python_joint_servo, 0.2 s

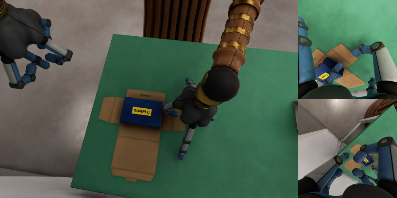R joints 61 79 -117 107 71 -68 -38, 594 -329 264, 0 0 -100, 0 100 0, 15, tips 0 0 179, 34 0 132, 0 34 132, -34 0 132. L joints -3 12 -10 73 11 -83 -77, 613 84 28, -1 -16 -99, 0 99 -16, 43, tips 0 32 163, 144 0 159, 0 -31 163, -142 0 161. Torso joints 659. Base. Camera 832 14 708, -37 -9 -93, -16 99 -3
right.servo_j([1.058, 1.384, -2.037, 1.861, 1.236, -1.190, -0.658])
right.gripper.move(0.015)
right.move_thumb(0.000, 0.000, 0.179)
right.move_index(0.034, 0.000, 0.132)
right.move_middle(0.000, 0.034, 0.132)
right.move_ring(-0.034, 0.000, 0.132)
left.servo_j([-0.061, 0.212, -0.181, 1.272, 0.200, -1.445, -1.352])
left.gripper.move(0.043)
left.move_thumb(0.000, 0.032, 0.163)
left.move_index(0.144, 0.000, 0.159)
left.move_middle(0.000, -0.031, 0.163)
left.move_ring(-0.142, 0.000, 0.161)
torso.move(0.659)
base.move(0.000, 0.000, 0.000)

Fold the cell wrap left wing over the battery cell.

right.move_thumb(0.000, -0.001, 0.178)
left.servo_j([-0.073, 0.217, -0.191, 1.254, 0.174, -1.427, -1.331])
left.gripper.move(0.044)
left.move_index(0.147, 0.000, 0.157)
left.move_middle(0.000, -0.031, 0.162)
left.move_ring(-0.146, 0.000, 0.157)
